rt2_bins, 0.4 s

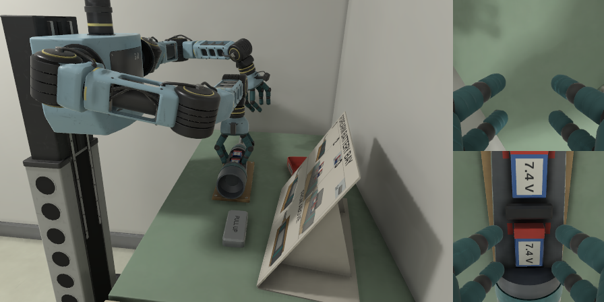R 395 91 875, 2 0 -100, 100 0 2, 43, tips 19 -29 131, 19 30 131, -19 29 131, -19 -31 131. L 458 404 967, 36 16 -92, -56 -75 -35, 37, tips 18 27 131, 19 -27 131, -19 -27 131, -19 27 131. Base. Camera 484 -843 1269, -11 92 -37, 99 13 1

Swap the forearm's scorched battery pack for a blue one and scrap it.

0 129 86 165 133 106 128 155 128 128 128 128 128 128 128 128 128 128 131 128 128 128 128 128 128 128 168 128 128 128 128 128 128 128 128 128 128 128 128 128 128 128
